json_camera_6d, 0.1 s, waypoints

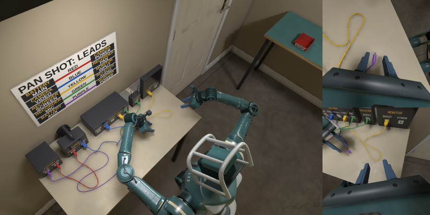R 140 -25 1422, -67 25 70, 28 -79 55, 38. L -63 126 1423, 50 30 81, 30 81 -49, 38. Base. Camera 1316, 10 -54 -83
{"right": {"position": [0.140, -0.025, 1.422], "rotation": [-0.690, -0.563, -0.454, 0.282, -0.787, 0.548], "gripper": 0.038}, "left": {"position": [-0.063, 0.126, 1.423], "rotation": [0.810, -0.494, -0.316, 0.304, 0.815, -0.493], "gripper": 0.038}, "base": [0.000, 0.000, 0.000]}

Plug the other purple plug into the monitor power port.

{"right": {"position": [0.140, -0.025, 1.422], "rotation": [-0.693, -0.571, -0.441, 0.291, -0.780, 0.554], "gripper": 0.038}, "left": {"position": [-0.064, 0.127, 1.427], "rotation": [0.808, -0.503, -0.307, 0.318, 0.811, -0.491], "gripper": 0.038}, "base": [0.000, 0.000, 0.000]}
